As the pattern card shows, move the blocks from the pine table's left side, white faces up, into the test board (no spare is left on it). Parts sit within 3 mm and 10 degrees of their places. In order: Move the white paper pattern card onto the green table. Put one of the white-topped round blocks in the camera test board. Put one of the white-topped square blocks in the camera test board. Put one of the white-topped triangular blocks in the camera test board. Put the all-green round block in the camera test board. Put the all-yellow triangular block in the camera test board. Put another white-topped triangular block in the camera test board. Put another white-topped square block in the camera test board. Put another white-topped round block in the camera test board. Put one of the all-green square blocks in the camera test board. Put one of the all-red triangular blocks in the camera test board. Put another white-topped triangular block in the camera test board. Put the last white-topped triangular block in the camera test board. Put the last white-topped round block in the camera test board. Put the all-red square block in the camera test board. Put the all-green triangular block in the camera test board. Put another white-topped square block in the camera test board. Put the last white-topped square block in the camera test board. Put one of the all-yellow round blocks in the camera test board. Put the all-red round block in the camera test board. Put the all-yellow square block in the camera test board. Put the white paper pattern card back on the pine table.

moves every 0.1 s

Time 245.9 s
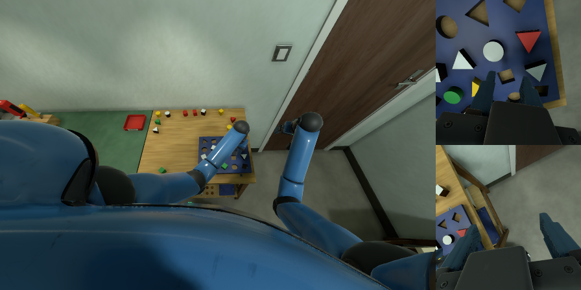C560 R590654356512590542597500474094e567645266 L528694353501600503587500451040e478644290

L450486517502502499500
L451486517502502499500
L452486517503502499500
L452486517503502499500
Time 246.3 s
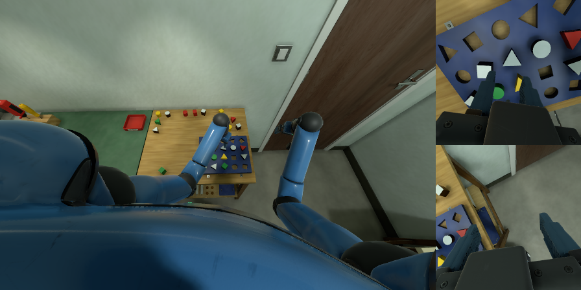C560 R590654356512590542597500474094e567645266 L506688360504600506586500449040e469647288

L452486517502502499500
L451486517502502499500
L451486518503502499500
L452486517503502500500
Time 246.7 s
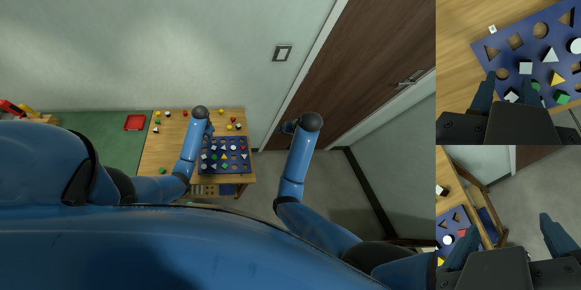C560 R590654356512590542597500474094e567645266 L484681368507599510584499446040e462647288

L452485517502502500500
L452485517502501499500
L452486517503501499500
L452486517503502499500
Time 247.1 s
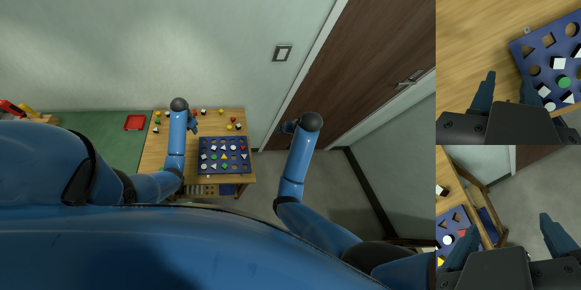C560 R590654356512590542597500474094e567645266 L463675376509599513583500444040e456646293

L452485517502502499500
L453485516502502499500
L453485517503502499500
L452486517503502498500
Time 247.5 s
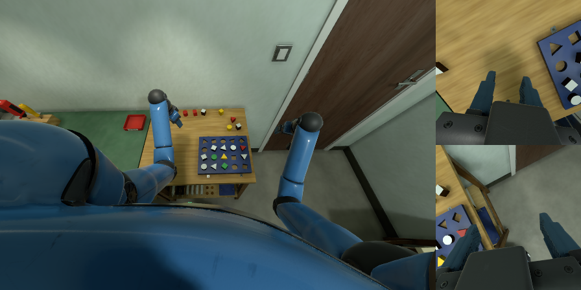C560 R590654356512590542597500474094e567645266 L444669383512598516581500441040e448643300

L452486516502502498500
L452485516502502499500
L453485517503501499500
L453485517503501499500
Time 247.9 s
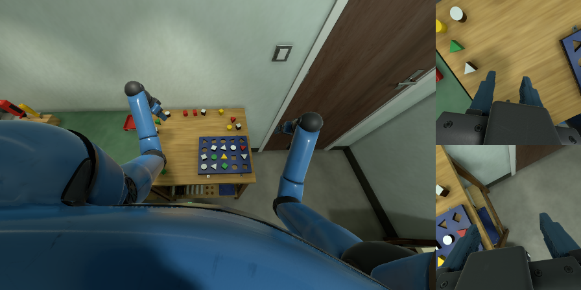C560 R590654356512590542597500474094e567645266 L420662391516597520579500439040e437636309

L452485516502502499500
L452485516502502499500
L457486515503502499500
L465488512502501499500
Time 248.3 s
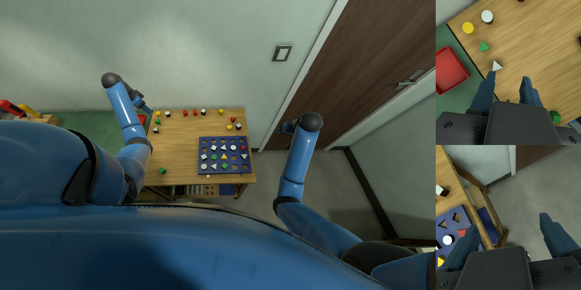C560 R590654355512590542597500474094e567645266 L400656398518596522577500436040e425626317

L477492508501500499500
L491496503501500500500
L499499500
hold
